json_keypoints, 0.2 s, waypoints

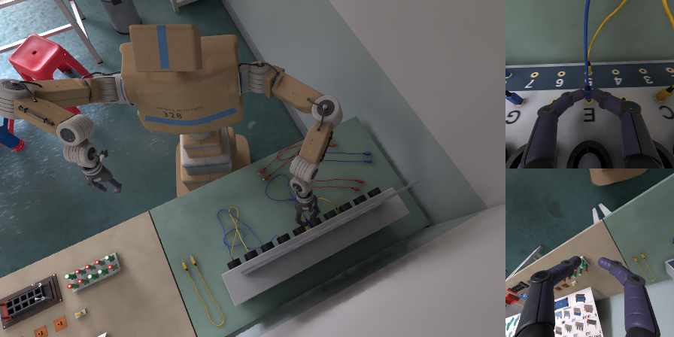R 370 -298 1083, 20 -5 -98, 26 97 0, 25, tips 0 -21 146, 0 21 146. L 532 424 925, 46 17 -87, -35 94 0, 6, tips 0 9 144, 0 -13 144. Base. Camera 730 169 2144, -34 4 -94, 11 99 1
{"right": {"points": [346.4, -291.7, 1200.3, 364.6, -319.7, 1082.9, 376.2, -276.2, 1082.9], "thumb": [0.0, -21.1, 146.2], "index": [0.0, 20.6, 146.4]}, "left": {"points": [477.5, 403.3, 1030.1, 527.6, 436.1, 925.3, 536.7, 411.9, 925.2], "thumb": [0.0, 9.0, 144.4], "index": [0.0, -13.5, 144.3]}, "base": [0.0, 0.0, 0.000]}

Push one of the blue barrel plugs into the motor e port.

{"right": {"points": [346.4, -291.6, 1200.3, 364.4, -319.9, 1082.9, 376.2, -276.0, 1082.9], "thumb": [0.0, -21.6, 146.2]}, "left": {"points": [487.2, 406.5, 1029.3, 538.6, 436.7, 924.7, 545.6, 418.0, 924.6], "thumb": [0.0, -7.7, 135.7], "index": [0.0, 9.3, 132.0]}}
